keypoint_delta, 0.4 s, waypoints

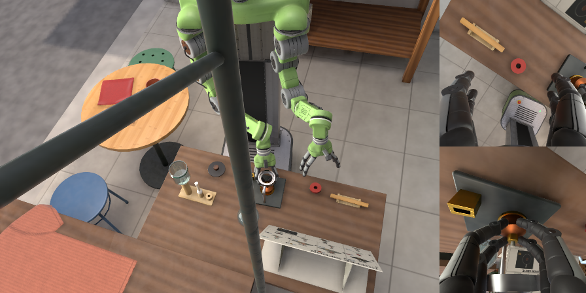R 19 1478 769, 2 88 -47, 100 1 8, 12, tips 19 -14 147, 18 14 147, -18 15 147, -18 -16 147. L 246 1393 779, 4 97 -26, -97 -2 -22, 126, tips 18 74 147, 18 -74 147, -18 -74 147, -18 74 147. Base. Camera 2273, -11 83 55, 99 13 0

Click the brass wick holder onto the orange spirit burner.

R500498500504501502495501501t499500500i500500500m500465480r500535481 L500500500 B500500500
